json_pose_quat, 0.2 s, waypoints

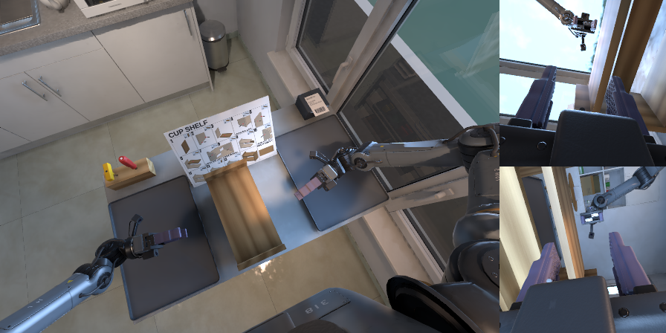R 277 -240 250, -20 98 -2, -1 2 100, 56. L 317 172 256, -14 -99 1, 1 -1 -100, 56. Base. Camera 209 -21 963, 30 -13 -94, -40 -92 0
{"right": {"position": [0.277, -0.240, 0.250], "rotation": [0.067, 0.074, -0.711, -0.696], "gripper": 0.056}, "left": {"position": [0.317, 0.172, 0.256], "rotation": [0.044, -0.052, -0.703, 0.708], "gripper": 0.056}, "base": [0.000, 0.000, 0.000]}

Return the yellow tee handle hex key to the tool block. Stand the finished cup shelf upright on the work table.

{"right": {"position": [0.278, -0.246, 0.253], "rotation": [0.072, 0.079, -0.710, -0.696]}, "left": {"position": [0.318, 0.176, 0.259], "rotation": [0.048, -0.057, -0.702, 0.708]}}
